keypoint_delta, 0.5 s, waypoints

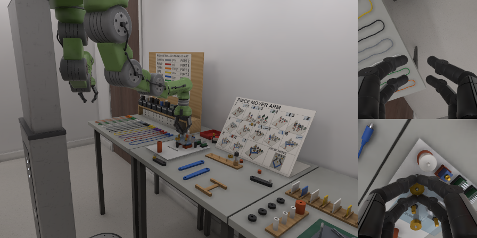R 29 410 1300, 0 100 -1, 97 0 -24, 0, tips 19 -7 146, 18 6 146, -18 7 146, -18 -6 145. L -561 285 1521, 0 100 0, -98 0 -21, 30, tips 18 23 147, 18 -23 147, -18 -23 146, -18 23 147. Base. Camera 480, 0 25 97, 100 -2 0

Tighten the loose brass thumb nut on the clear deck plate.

R500502499515500516486500487t500517492i500477487m500475487r500523488 L500500500505500501496500499t500500500i500500500m500500500r500500500 B500500500
